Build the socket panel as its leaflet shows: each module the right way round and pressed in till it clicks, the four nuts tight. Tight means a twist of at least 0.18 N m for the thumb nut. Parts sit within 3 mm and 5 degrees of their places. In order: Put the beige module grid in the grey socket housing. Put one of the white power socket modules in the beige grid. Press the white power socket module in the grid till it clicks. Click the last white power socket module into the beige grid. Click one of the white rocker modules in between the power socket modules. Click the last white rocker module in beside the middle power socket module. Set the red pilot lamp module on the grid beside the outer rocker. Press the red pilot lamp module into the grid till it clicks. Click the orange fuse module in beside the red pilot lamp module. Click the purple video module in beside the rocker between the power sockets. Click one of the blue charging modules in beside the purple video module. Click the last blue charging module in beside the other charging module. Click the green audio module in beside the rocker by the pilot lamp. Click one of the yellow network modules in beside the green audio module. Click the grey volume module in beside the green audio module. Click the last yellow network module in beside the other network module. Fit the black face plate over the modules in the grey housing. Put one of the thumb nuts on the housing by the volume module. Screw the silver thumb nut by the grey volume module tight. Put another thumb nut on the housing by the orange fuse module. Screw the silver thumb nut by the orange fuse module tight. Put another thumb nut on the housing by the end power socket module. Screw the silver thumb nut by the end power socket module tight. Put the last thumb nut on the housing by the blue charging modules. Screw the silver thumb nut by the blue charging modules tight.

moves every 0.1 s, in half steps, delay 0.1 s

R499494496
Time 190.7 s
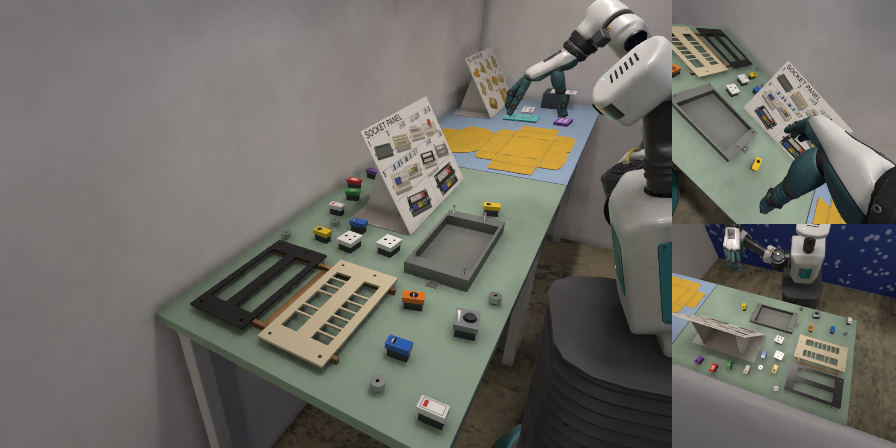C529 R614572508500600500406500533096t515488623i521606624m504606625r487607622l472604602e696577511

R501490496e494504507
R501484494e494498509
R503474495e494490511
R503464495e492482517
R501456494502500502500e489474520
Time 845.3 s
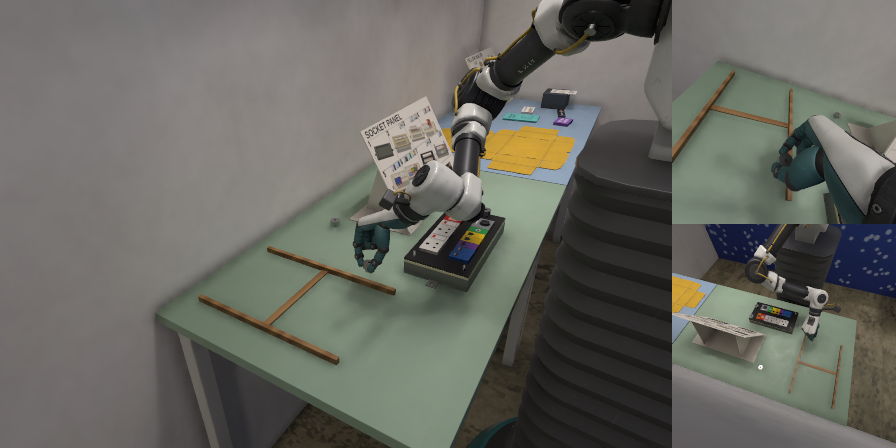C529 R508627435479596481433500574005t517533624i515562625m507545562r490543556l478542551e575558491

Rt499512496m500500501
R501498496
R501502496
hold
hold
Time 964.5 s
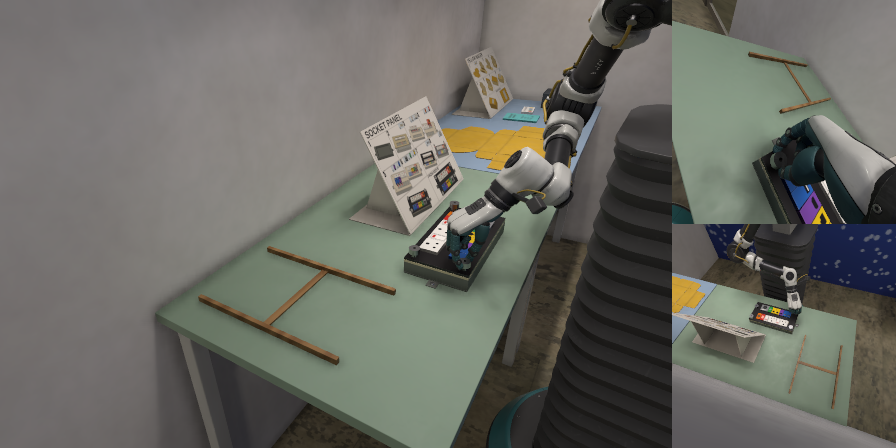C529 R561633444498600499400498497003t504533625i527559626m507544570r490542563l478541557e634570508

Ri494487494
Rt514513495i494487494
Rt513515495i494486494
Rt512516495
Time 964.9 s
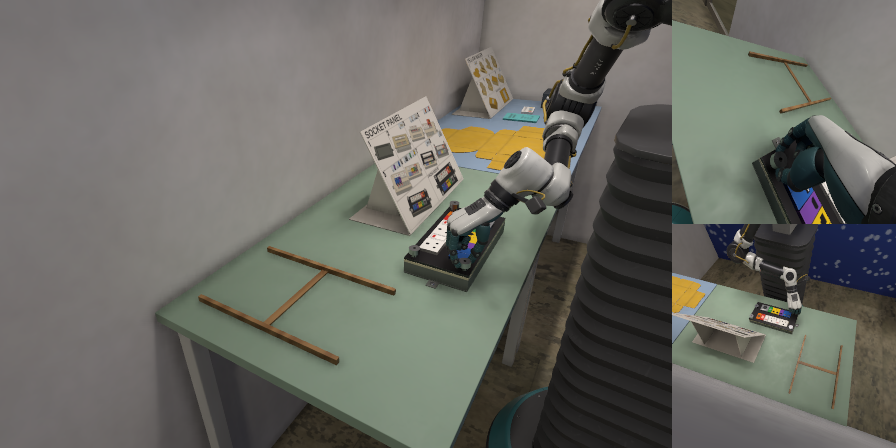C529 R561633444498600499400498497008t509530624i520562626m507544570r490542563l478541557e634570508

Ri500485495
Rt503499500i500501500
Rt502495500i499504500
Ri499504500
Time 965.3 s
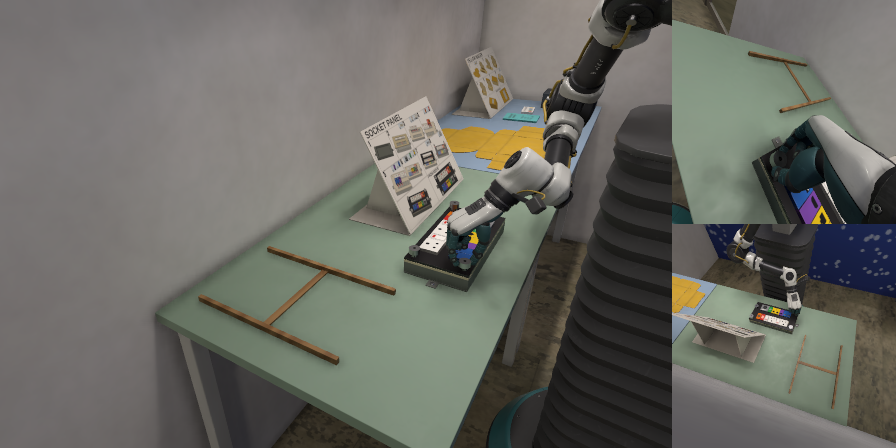C529 R561634444498600499400498497011t514528625i515564626m507544570r490542563l478541557e634570508

Rt496498500i504502500
R500498498t489502500i511499500
Rt485506500i515494500
Rt488508499i511492499
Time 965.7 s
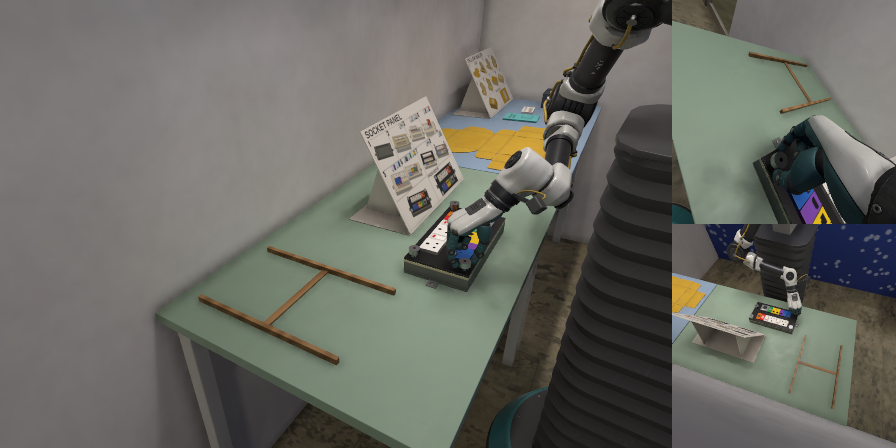C529 R561633444498600499400498497014t508526625i523566626m507544570r490542563l478541557e634570508

Rt496509500i503491499
Rt506512499i496488497
Rt511514498i492485495
Rt513509499i493488496
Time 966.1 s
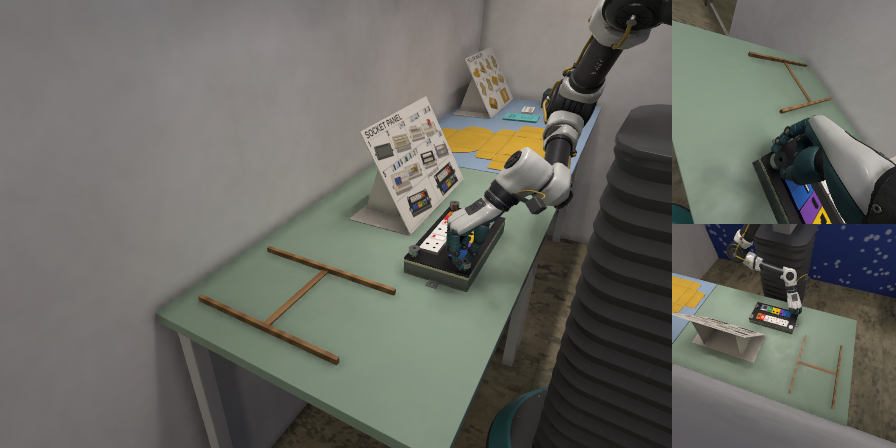C529 R561633444498600499400498497001t502535624i529558625m507544570r490542563l478541557e634570508

Rt513508499
Rt513509498i494488495
Rt512510497i493487495
Rt512511496i493487494
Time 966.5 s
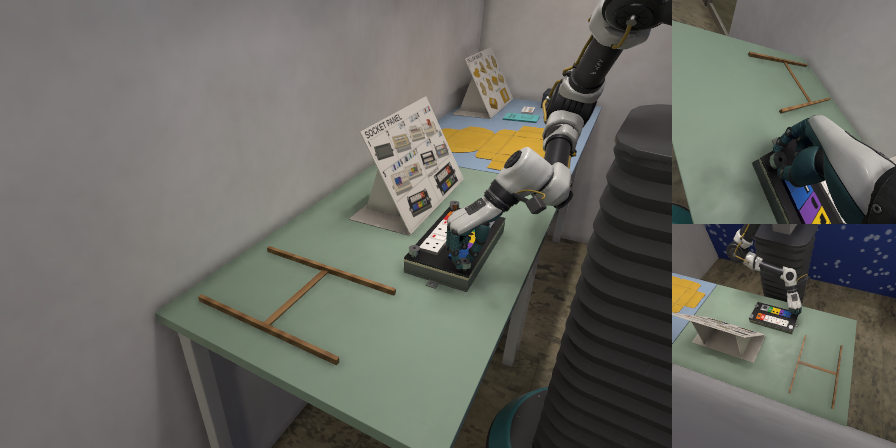C529 R561633444498600499400498497004t506533625i526560626m507544570r490542563l478541557e634570508

Rt512513495i494486494
Rt511514495i495486494
Rt510515495
hold
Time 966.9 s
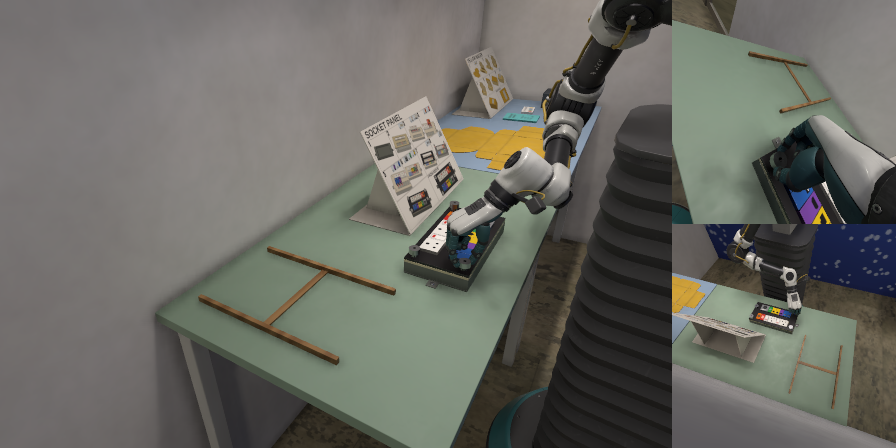C529 R561634444498600499400498497008t513530625i518562626m507544570r490542563l478541557e634570508

Rt502499500i498501500
Rt501496500i499504500
Rt500495500i499505500
Rt497497500i502503500
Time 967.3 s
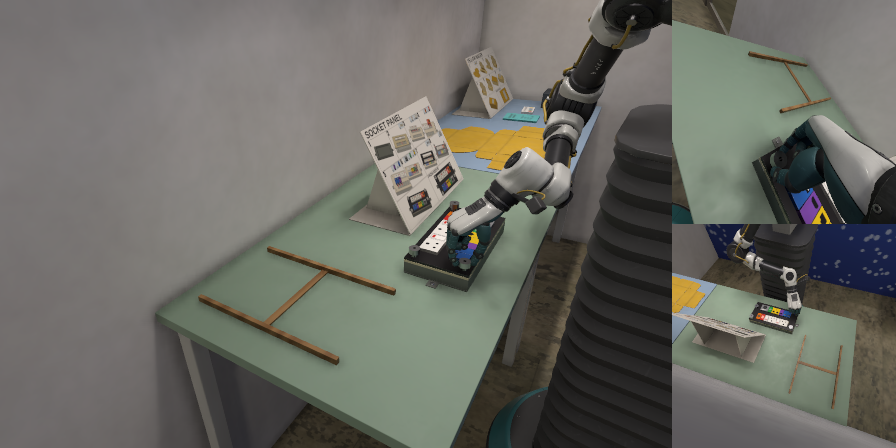C529 R561633444498600499400498497013t516527625i515565625m507544570r490542563l478541557e634570508

Rt490500500i508500500
Rt485504500i513496500
Rt486507500i514493500
Rt493509499i507492499
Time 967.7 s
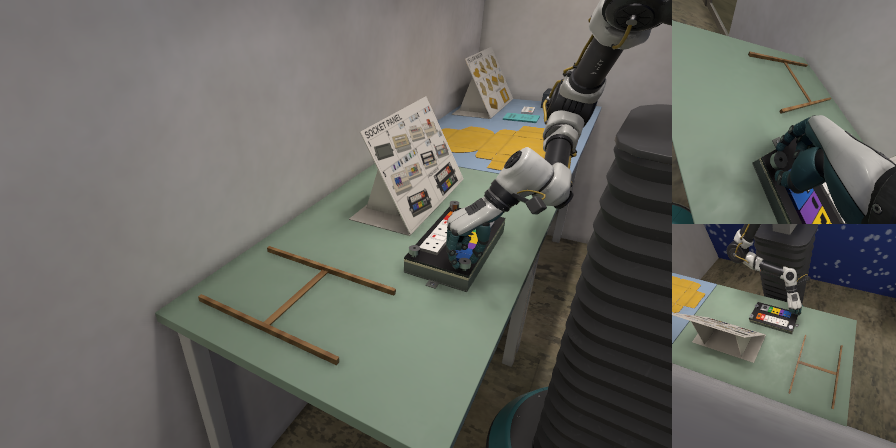C529 R561633444498600499400498497013t504527625i525565626m507544570r490542563l478541557e634570508

Rt503512499i499489498
Rt511514498i493486496
Rt511513498i492485495
Rt513508499i494489496
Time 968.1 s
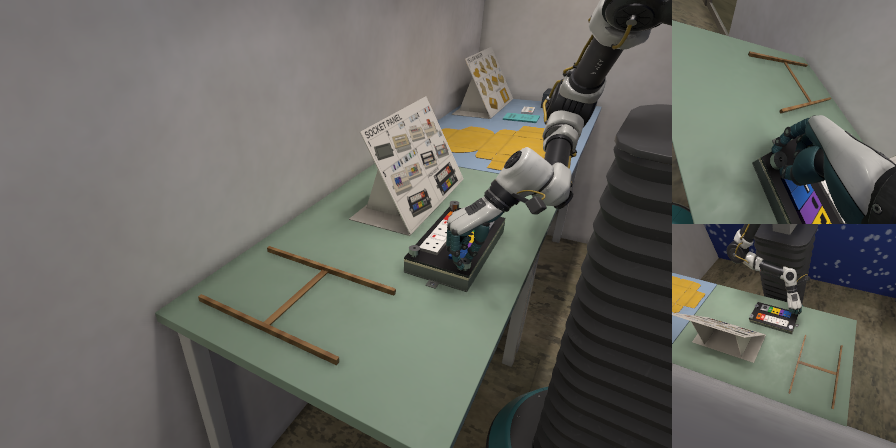C529 R561633444498600499400498497000t502536624i529557625m507544570r490542563l478541557e634570508

Ri494489495
Rt514509498i494489495
Rt513510497i493488495
Rt513512496
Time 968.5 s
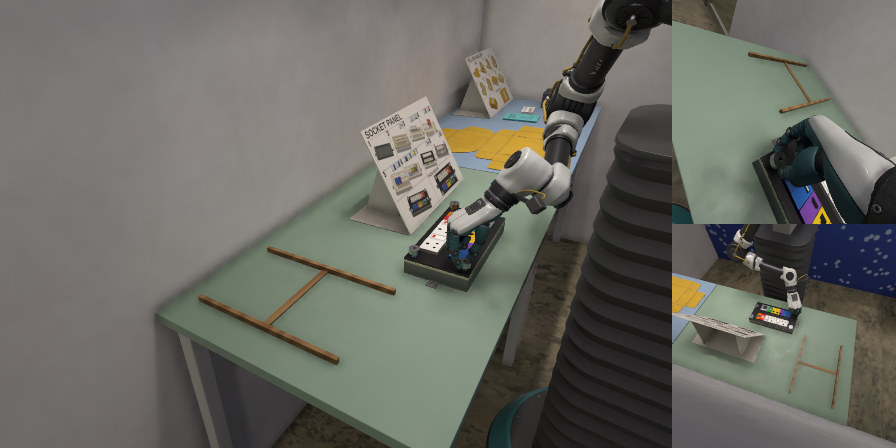C529 R561633444498600499400498497004t505533625i526559626m507544570r490542563l478541557e634570508

Rt513513495i494487494
Rt512515495i495486494
Rt511516495
Ri500485495
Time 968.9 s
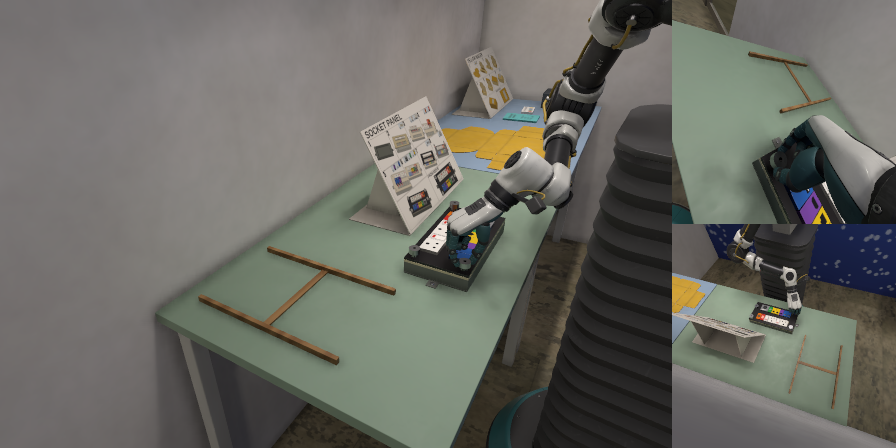C529 R561634444498600499400498497009t513529625i516562625m507544570r490542563l478541557e634570508

Rt503498499i500502500
Rt502496499i500505500
Rt500496500
Rt493498500i505502500
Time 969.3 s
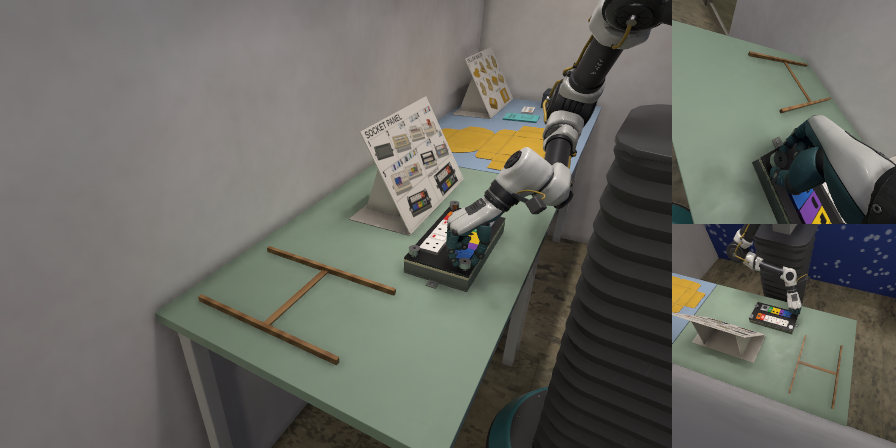C529 R561633444498600499400498497014t517526624i516565625m507544570r490542563l478541557e634570508

Rt487502500i512498500
Rt484507500i514494500
Rt490509500i510492500
Rt499510500i502490499
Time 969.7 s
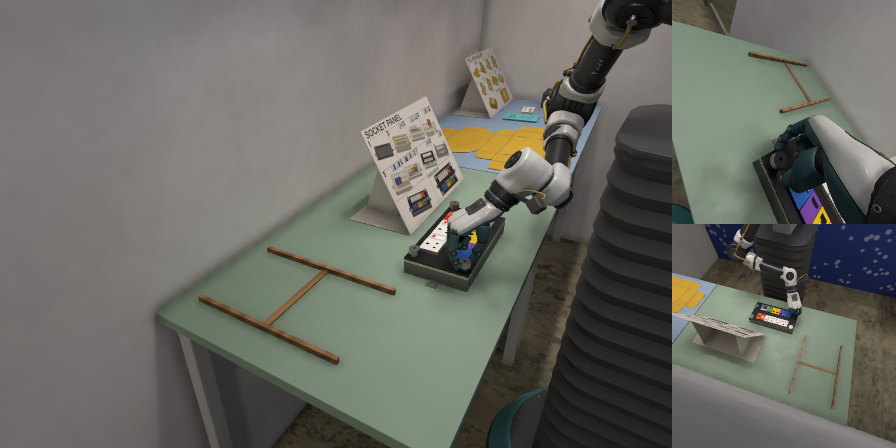C529 R561633444498600499400498497010t502528625i529563625m507544570r490542563l478541557e634570508

Rt508513499i495487497
Rt512514498i492485495
Rt513509499i493488496
Rt512509498i493489495
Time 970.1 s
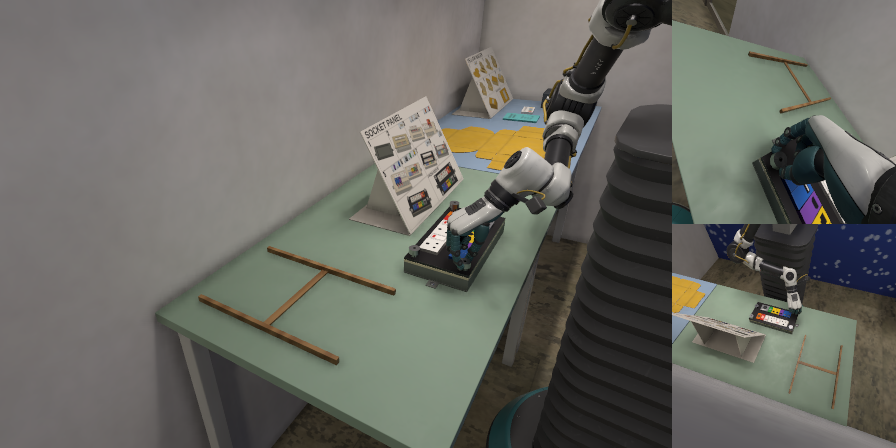C529 R561633444498600499400498497001t503535625i529557626m507544570r490542563l478541557e634570508

Rt513509498
Rt513511497i493488494
Rt513512496i493488494
Rt514513495
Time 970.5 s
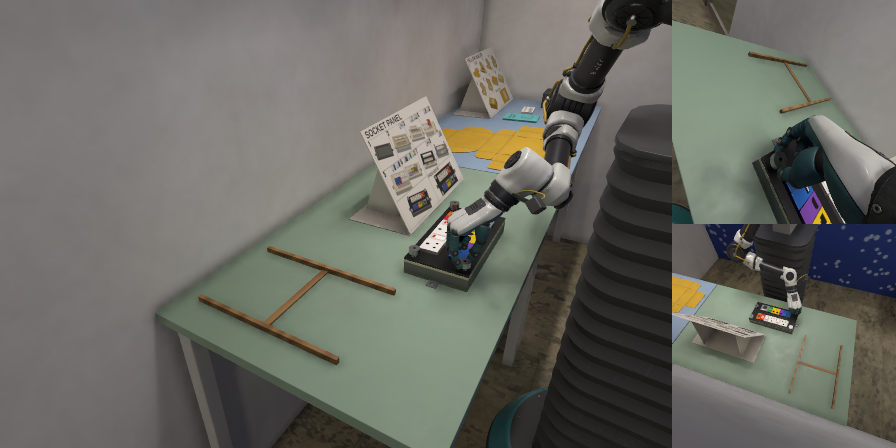C529 R561633444498600499400498497006t506531625i524560626m507544570r490542563l478541557e634570508

Rt513515495i495486495
R501498496
Rt509517495
Rt503499500i499501500
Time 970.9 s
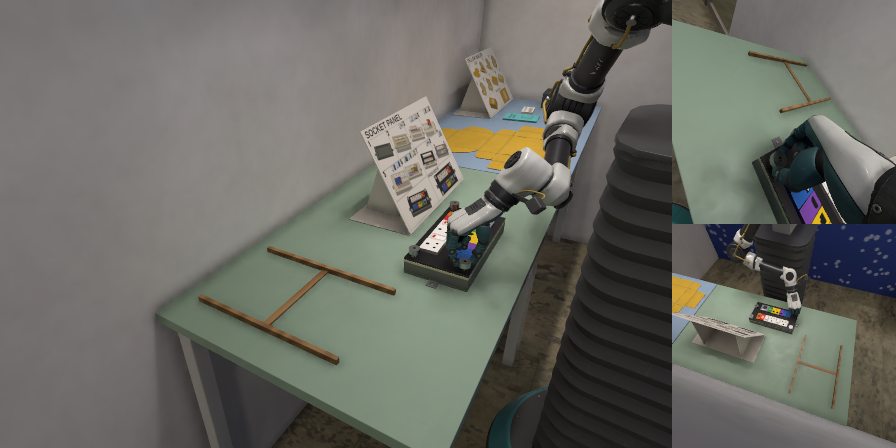C529 R561634444498600499400498497009t514529625i516563626m507544570r490542563l478541557e634570508

Rt502496500i499504500
Rt501496499
Rt497497499i503502499
Rt490501500i510499500
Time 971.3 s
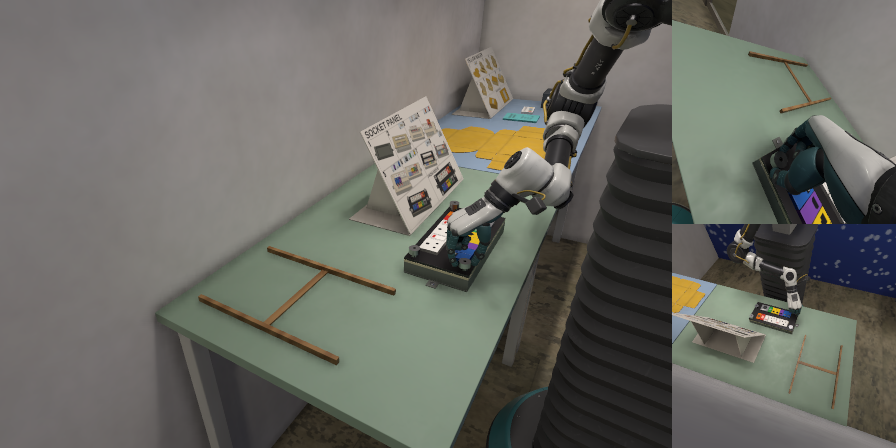C529 R561634444498600499400498497015t516525624i515566626m507544570r490542563l478541557e634570508

Rt485505500i514495500
Rt486508500i512493500
Rt495509500i505492499
Rt505512499i497489497
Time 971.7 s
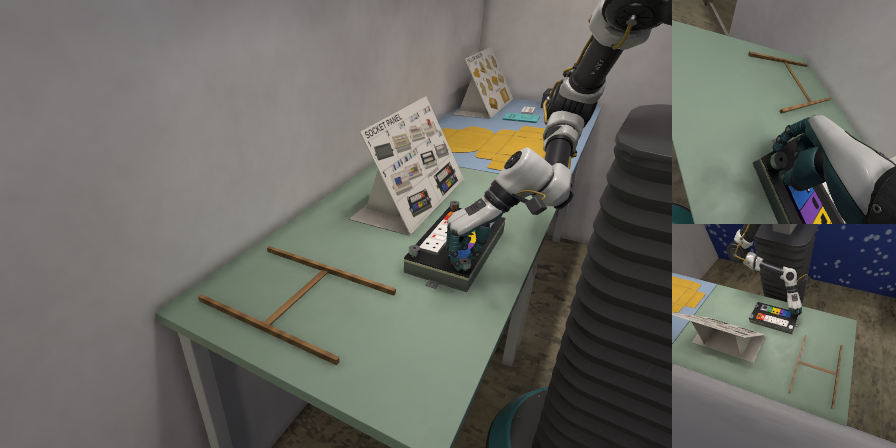C529 R561634444498600499400498497008t500530624i530561625m507544570r490542563l478541557e634570508

Rt511515498i492486495
Rt513510499i493488496
hold
Rt513509499i495488496
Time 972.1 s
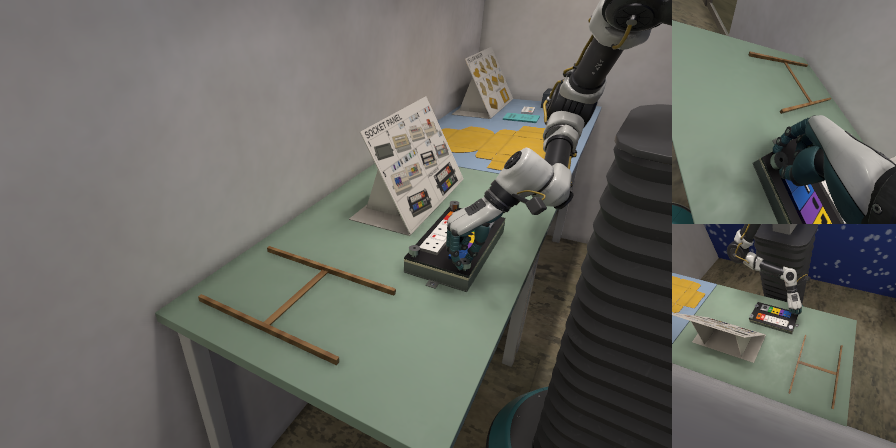C529 R561634444498600499400498497002t503535625i527559625m507544570r490542563l478541557e634570508

Rt512510497i494488495
Rt512511496i493487494
Rt512512495i493487494
Rt512513495
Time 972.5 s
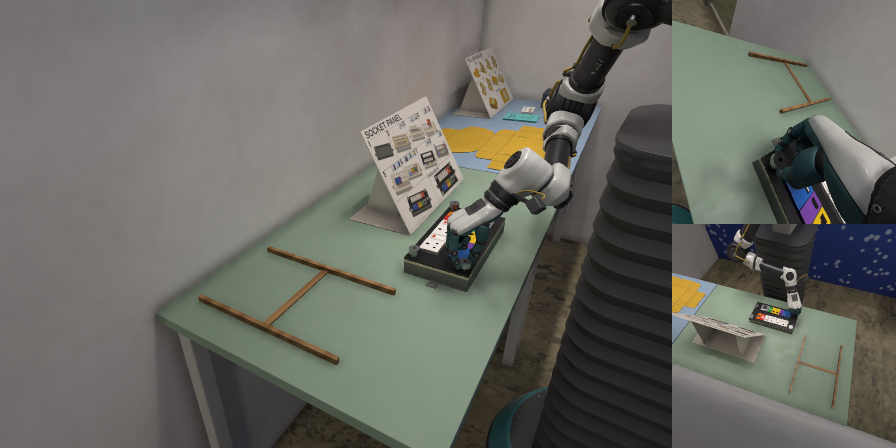C529 R561634444498600499400498497006t508531625i523561626m507544570r490542563l478541557e634570508

Rt511515495i496485495
hold
Rt503499500i497501500
Rt501497500i499503500
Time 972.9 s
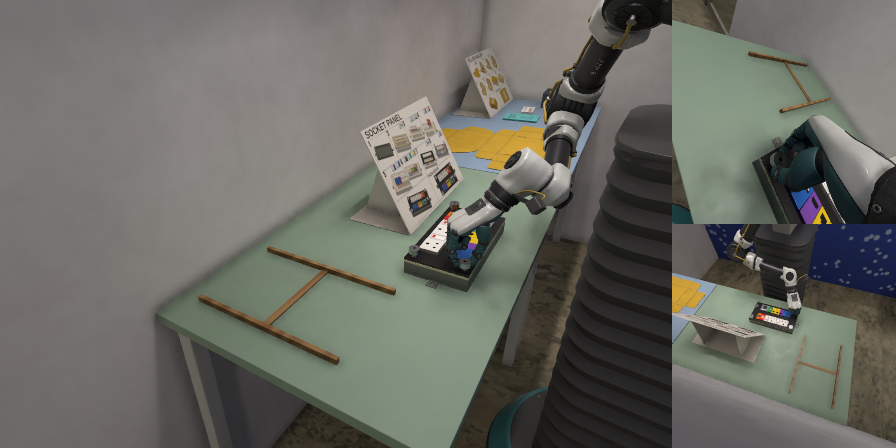C529 R561634444498600499400498497009t516530625i515562626m507544570r490542563l478541557e634570508

Rt501495500i500505500
Rt498496499i501503499
R500498498t492499500i507501500
Rt486503500i512497500
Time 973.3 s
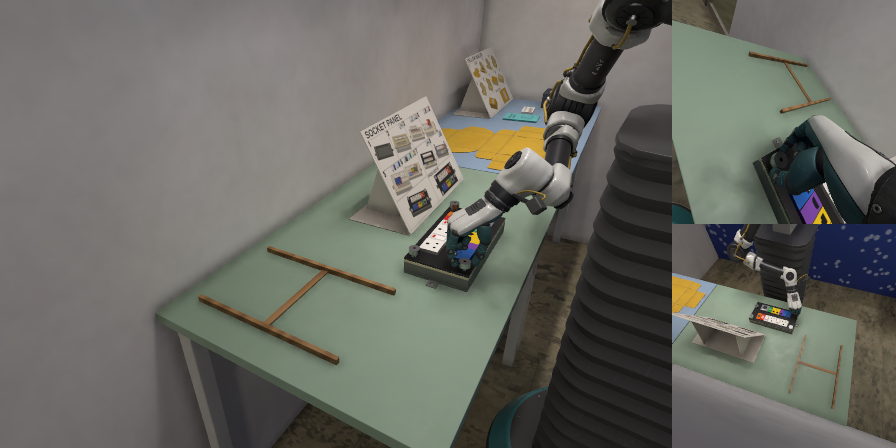C529 R561634444498600499400498497016t515525624i516567625m507544570r490542563l478541557e634570508

Rt485507500i514493500
Rt491509500i508492500
Rt501511499i500490498
Rt509514498i494487496
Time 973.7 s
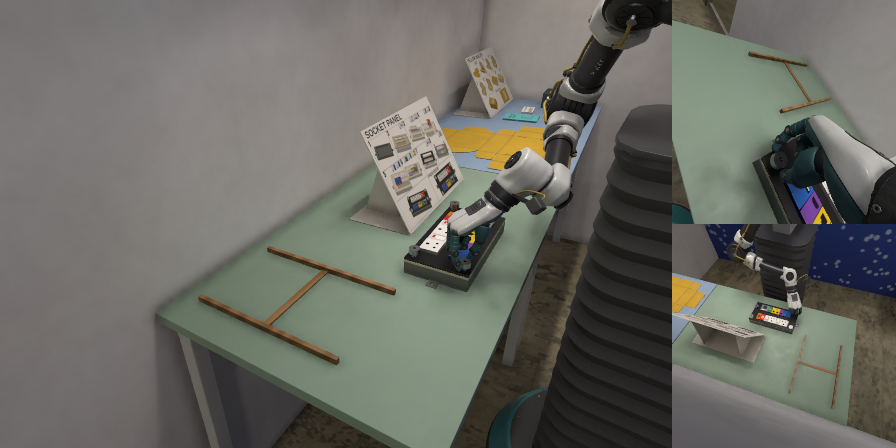C529 R561634444498600499400498497005t500532625i530560625m507544570r490542563l478541557e634570508

Rt512514498i493485495
Rt513508499i494489496
Ri494489496
Rt513509498i493489495
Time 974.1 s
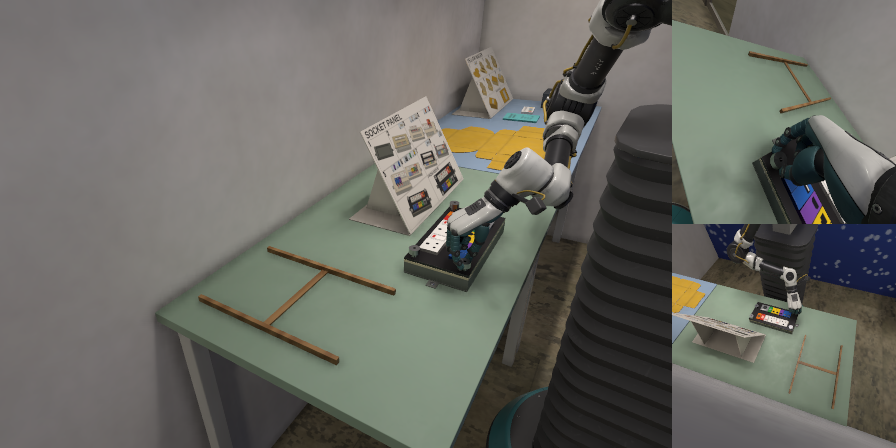C529 R561634444498600499400498497001t503535624i528557625m507544570r490542563l478541557e634570508

Rt513510497i493488495
Rt513512496i493488494
Rt513513495i494487494
Rt512515495
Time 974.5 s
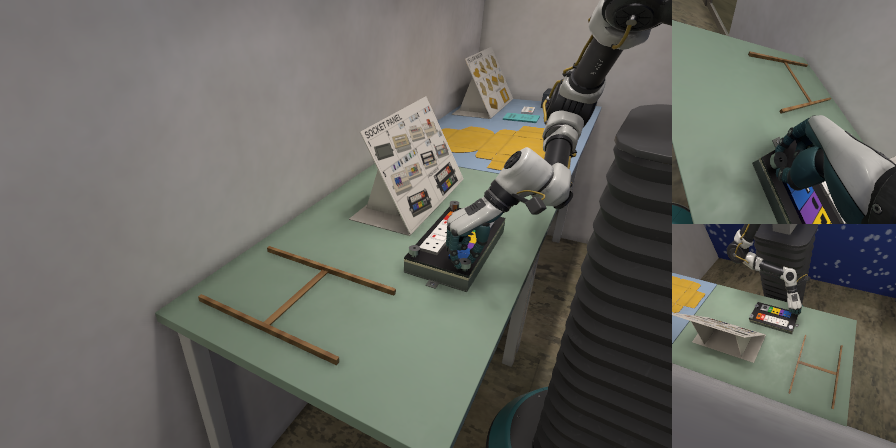C529 R561634444498600499400498497007t508530625i521561626m507544570r490542563l478541557e634570508

Rt511516495i498485495
hold
Rt504499500i498502500
Rt502496500i498505500
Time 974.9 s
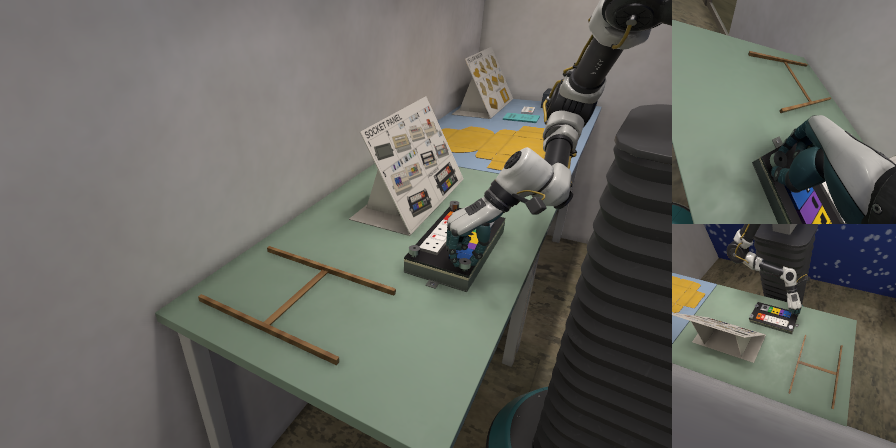C529 R561634444498600499400498497010t515529625i516563626m507544570r490542563l478541557e634570508

Rt501496499
Rt495498499i504502499
Rt488502500i511498500
Rt484506500i514495500
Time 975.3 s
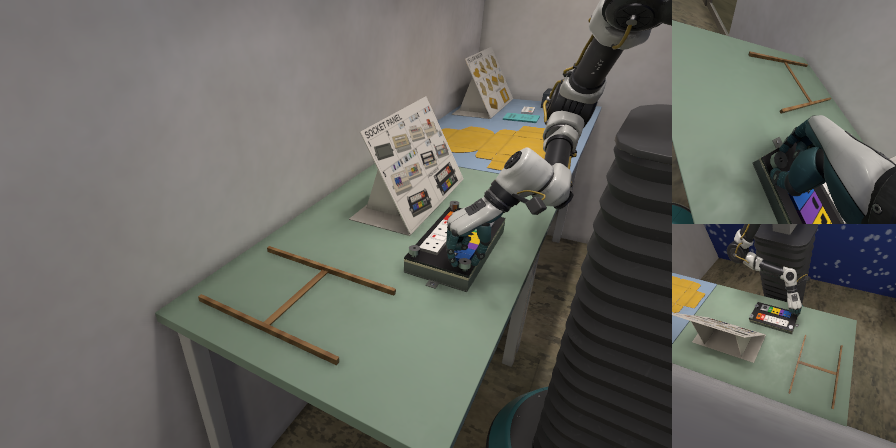C529 R561634444498600499400498497015t513525624i517566625m507544570r490542563l478541557e634570508

Rt488508500i511493500
Rt497509500i504491499
Rt506512499i496488497
Rt511514498i492485495
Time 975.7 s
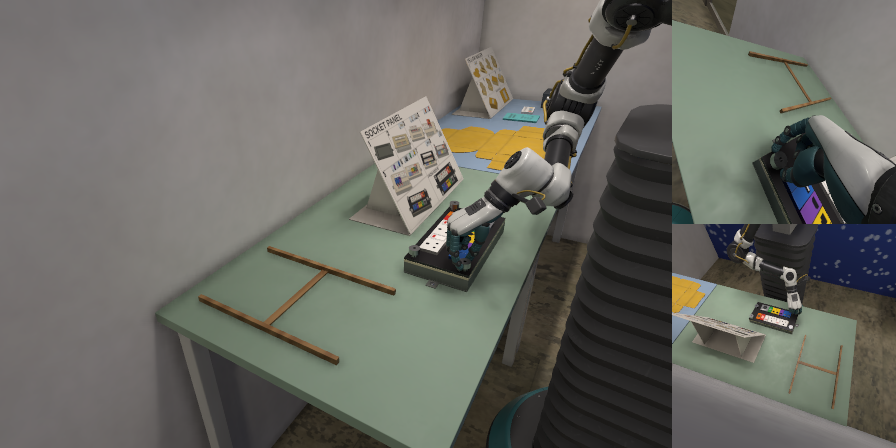C529 R561634444498600499400498497003t501534624i530558625m507544570r490542563l478541557e634570508

Rt513509499i493488496
Ri494489496
Rt513509498
Rt513511497i494488495
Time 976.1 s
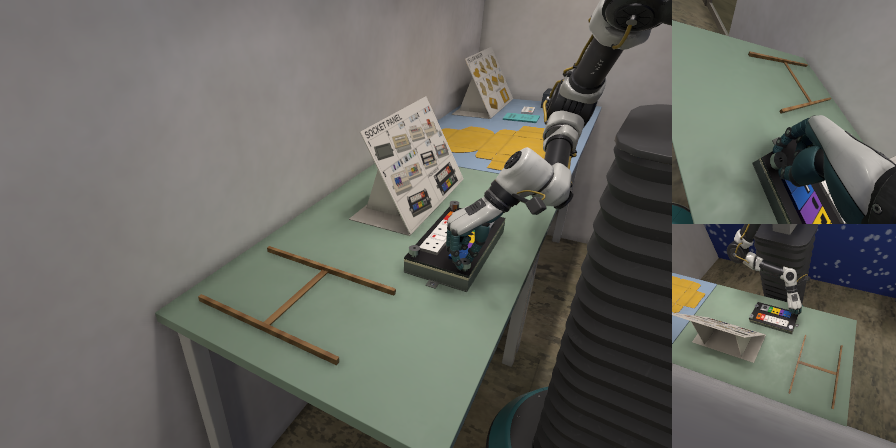C529 R561634444498600499400498497003t504533625i526558626m507544570r490542563l478541557e634570508

Rt514512496i494488494
Ri494487494
Rt513515495i495486494
Rt512516495i496485495
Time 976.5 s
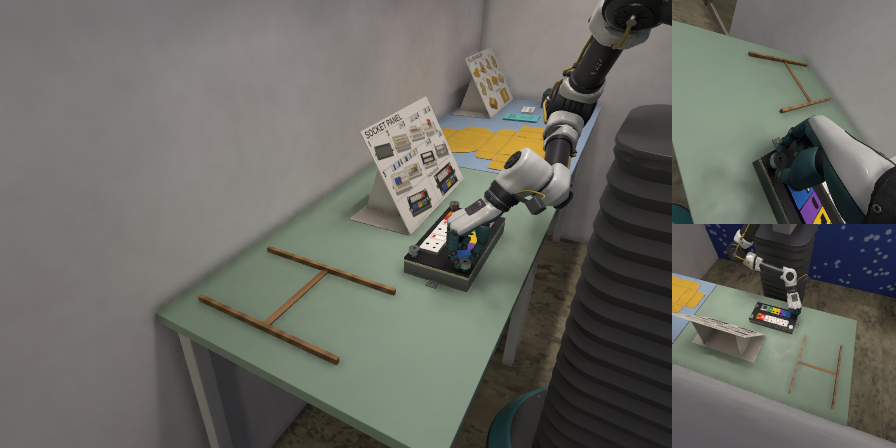C529 R561634444498600499400498497008t509530625i521562625m507544570r490542563l478541557e634570508

hold
Rt505500500i498501500
Rt502497500i499503500
Rt502496499i500504499
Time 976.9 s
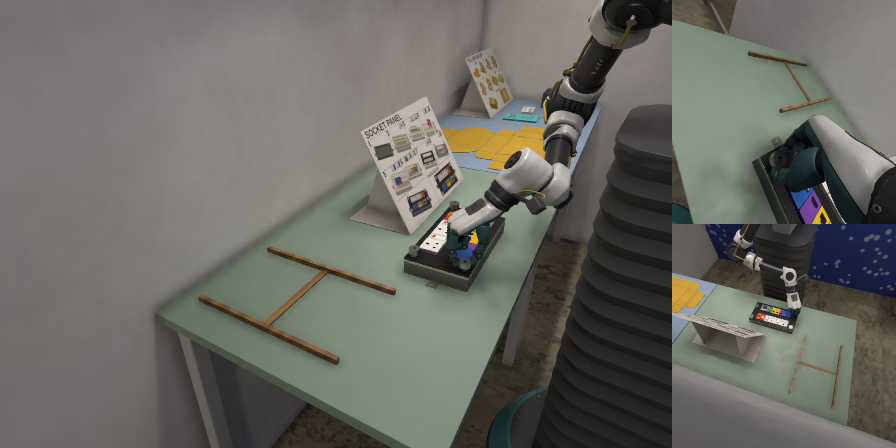C529 R561634444498600499400498497011t515528625i515564626m507544570r490542563l478541557e634570508

Rt498497499i502503499
Rt491500500i508500500
Rt485504500i513496500
Rt486507500i514493500
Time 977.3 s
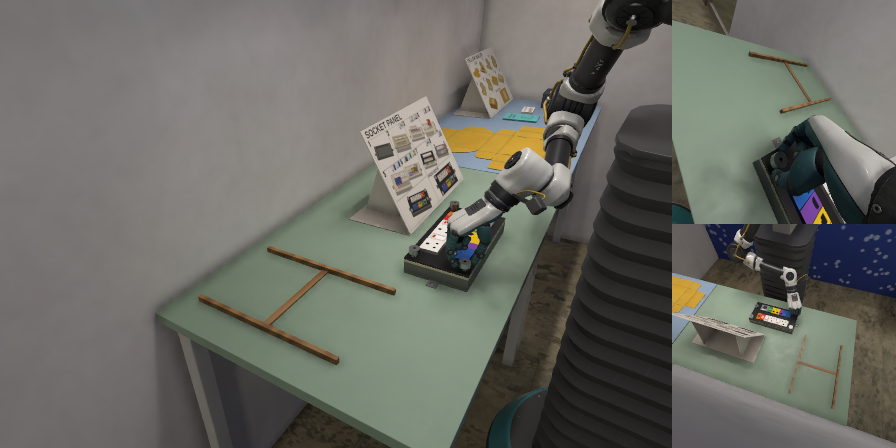C529 R561634444498600499400498497015t510525624i520566625m507544570r490542563l478541557e634570508

Rt493509500i507492500
Rt503512499i499489498
Rt510514498i492486496
Rt512514498i492485495
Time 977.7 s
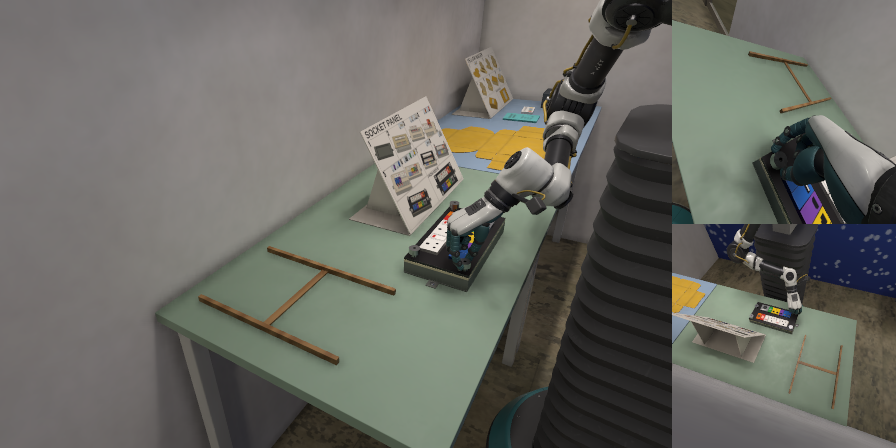C529 R561634444498600499400498497001t501535624i530558625m507544570r490542563l478541557e634570508

Rt513508499i493488496
Ri494488495
Rt513509498
Rt512511496i493488494
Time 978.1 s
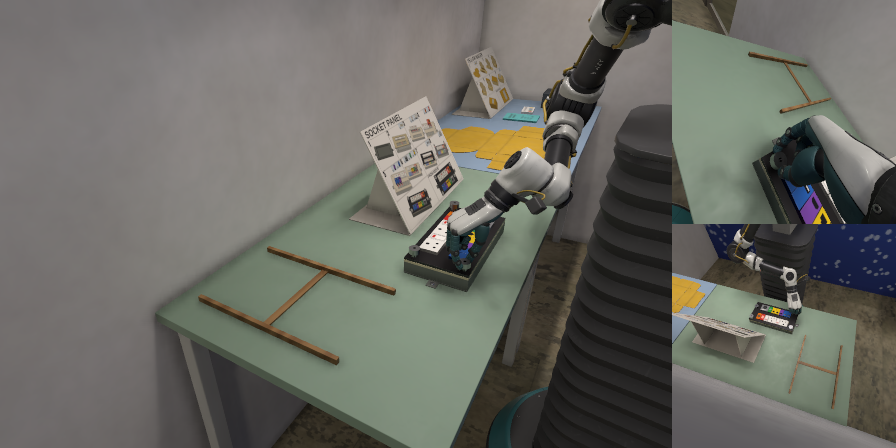C529 R561634444498600499400498497003t505533625i526559626m507544570r490542563l478541557e634570508

Rt512512496
Rt512513495i494486494
Ri496485495
Rt509515495
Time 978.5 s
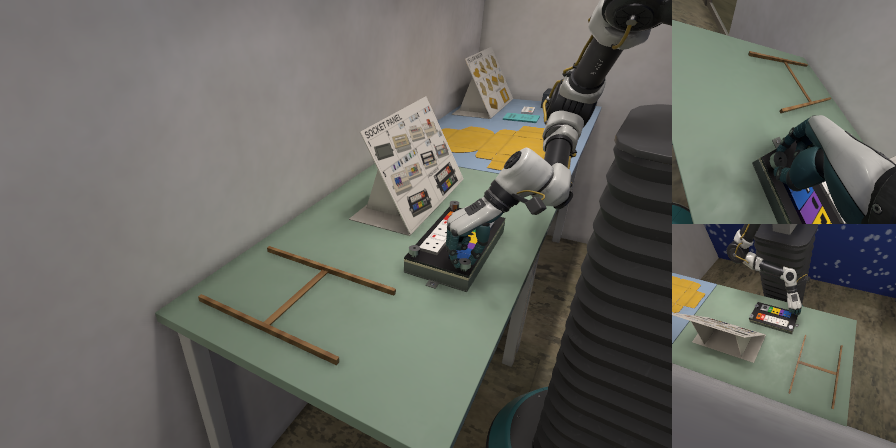C529 R561634444498600499400498497008t512530625i519562626m507544570r490542563l478541557e634570508

R501498496t507516495
Rt502497500i499502500
Rt500494500i499505500
Rt498495500i500505500
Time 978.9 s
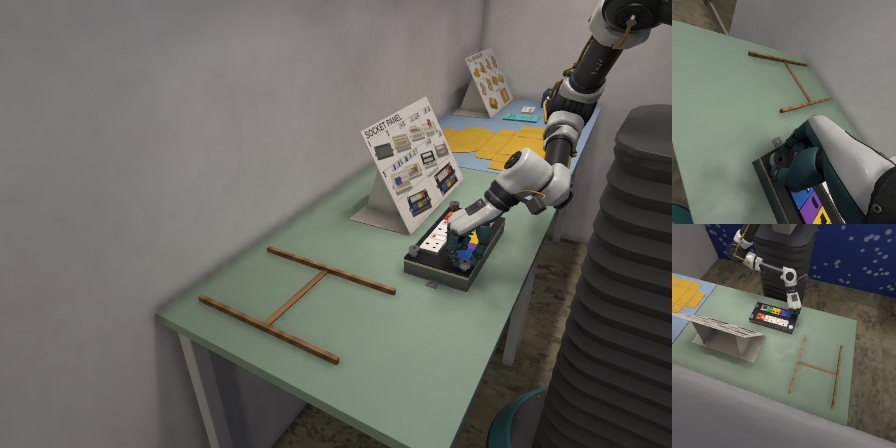C529 R561634444498600499400498497011t516528625i515564626m507544570r490542563l478541557e634570508

Rt493498500i506502500
Rt487503500i512498500
Rt485507499i514494499
Rt490508499i510492499
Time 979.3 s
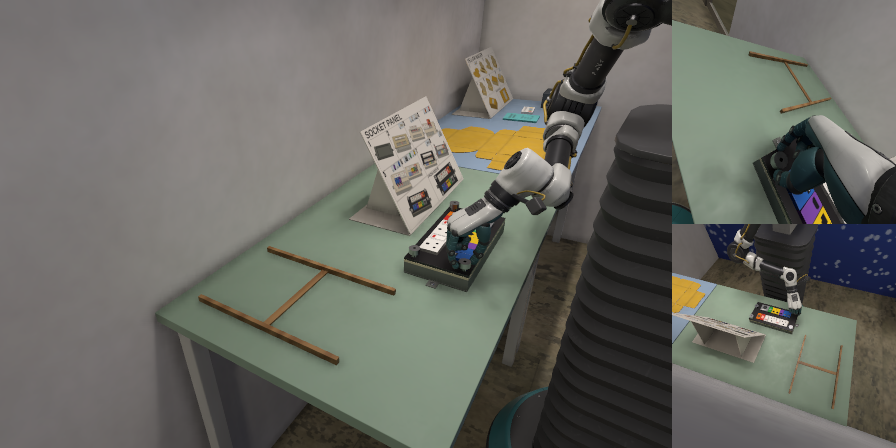C529 R561634444498600499400498497014t507526625i524566626m507544570r490542563l478541557e634570508

Rt499510499i502490498
Rt508513499i495487497
Rt511514498i492485495
Rt512509499i493489496
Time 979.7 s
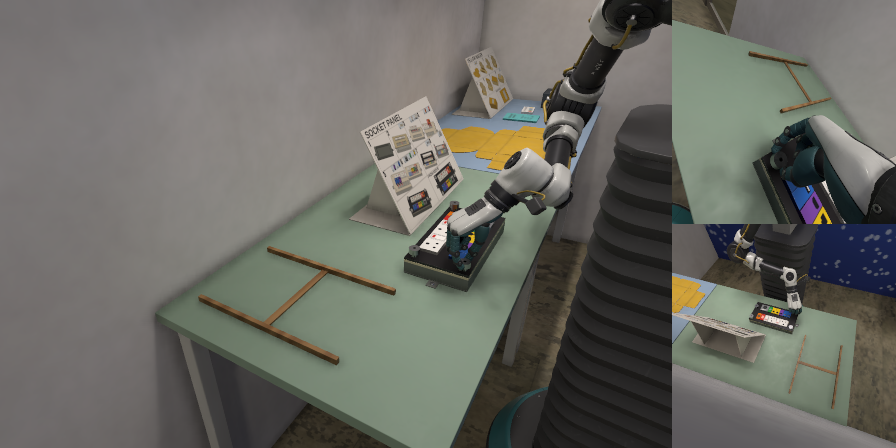C529 R561634444498600499400498497000t502535624i529557625m507544570r490542563l478541557e634570508

Rt512508499
Rt513509498i493489495
Rt513510497
Rt514512497i494488495
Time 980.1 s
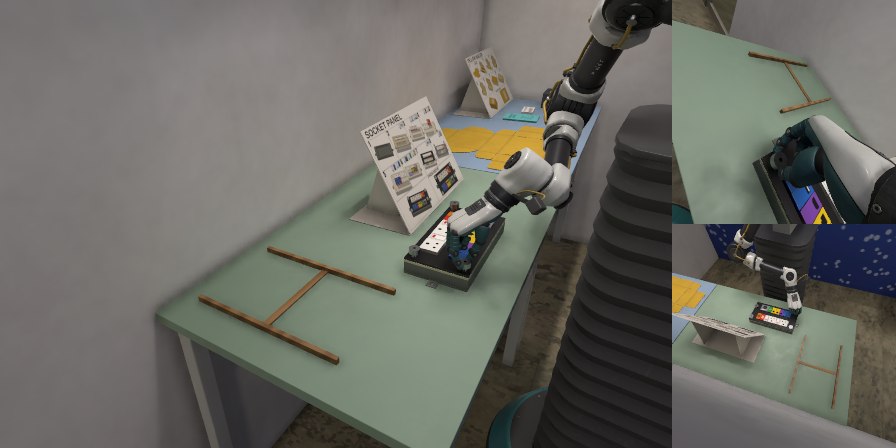C529 R561634444498600499400498497004t505532624i525559625m507544570r490542563l478541557e634570508

Rt513513496i494487495
Rt513515495
hold
Rt510517495i499485495
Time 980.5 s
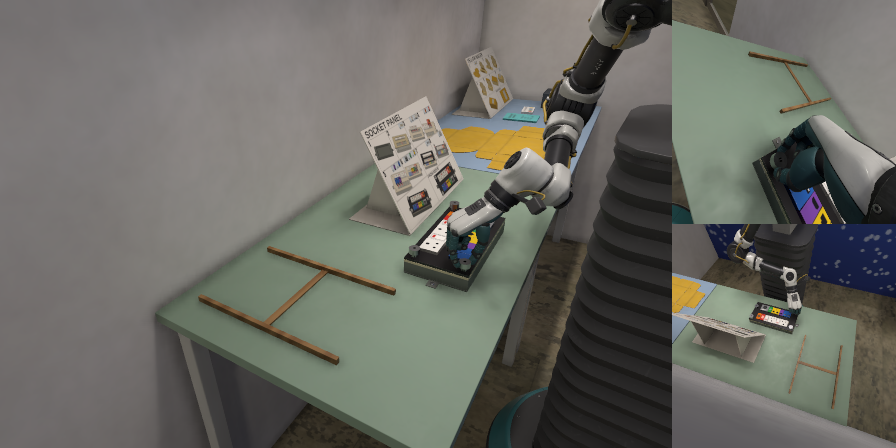C529 R561634444498600499400498497009t512529625i518562626m507544570r490542563l478541557e634570508

Rt504500499i497502499
Rt503497499i498505499
Rt501496499
Rt496498500i503503500
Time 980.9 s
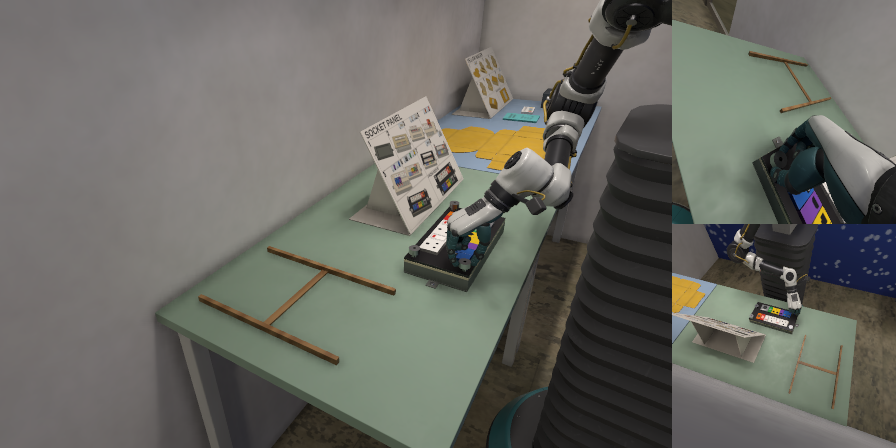C529 R561634444499600499400498497013t516526624i515565625m507544570r490542563l478541557e634570508

Rt489501500i509499500
Rt485505500i514495500
Rt487507500i513493500
Rt495509500i505492500
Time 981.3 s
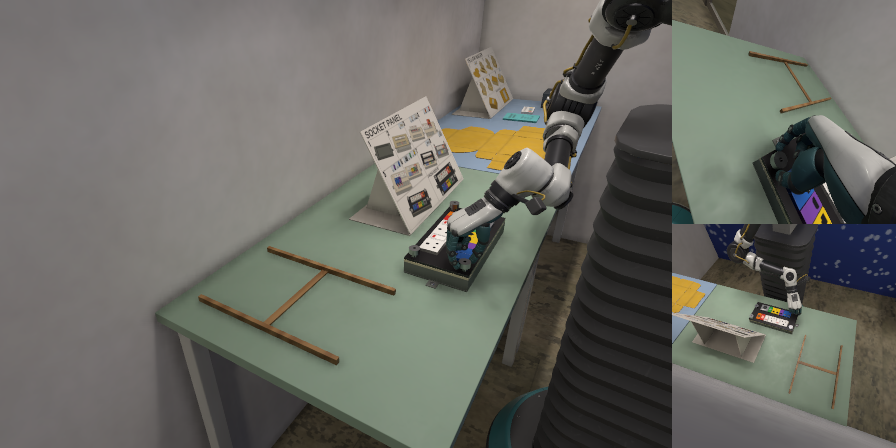C529 R561634444498600499400498497012t503527624i527564625m507544570r490542563l478541557e634570508

Rt505512499i497489498
Rt511515498i492485495
Rt513510499i493488496
hold
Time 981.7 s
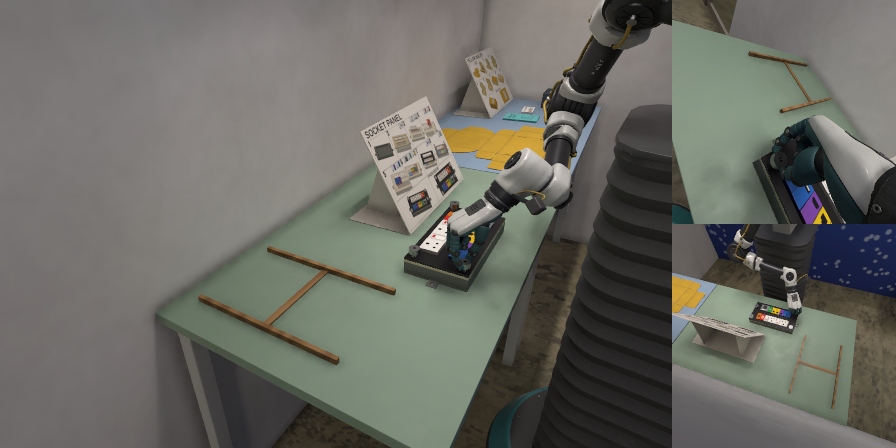C529 R561634444498600499400498497001t502535624i528557625m507544570r490542563l478541557e634570508

Rt513509498
Rt513510497i494488495
Rt513511496i493488494
Rt514512496i493488494
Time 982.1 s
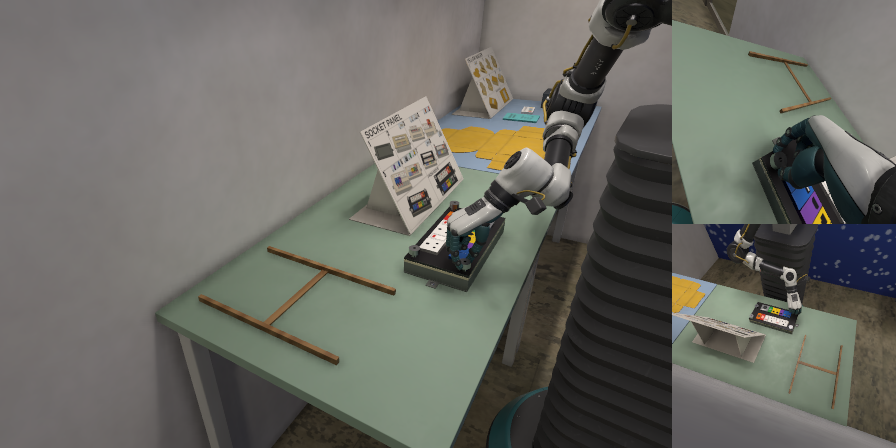C529 R561634444498600499400498497005t505532624i526559626m507544570r490542563l478541557e634570508

Rt513514495i494487494
Rt513516495i496486495
hold
Rt505500500i498500500
